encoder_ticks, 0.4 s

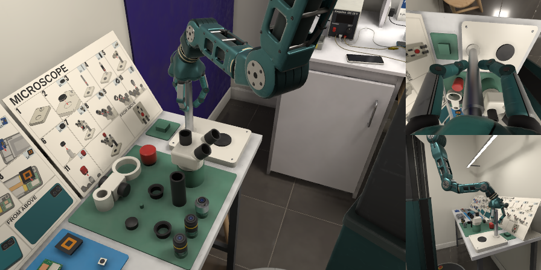R joints 17 7 84 8 -53 167, 476 -103 122, -1 1 -100, -99 11 1, 22, tips 0 -20 153, 17 10 153, -16 9 152. Torso joints 843. Base. Camera -138 462 677, 55 -55 -63, -72 -69 -1
2236,2132,3009,2145,1445,3950,22,0,-20,153,17,10,153,-16,9,152,843,0,0,2048

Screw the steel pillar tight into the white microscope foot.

2296,2163,2967,2393,1321,3505,34,0,-27,152,21,13,152,-22,13,152,843,0,0,2048
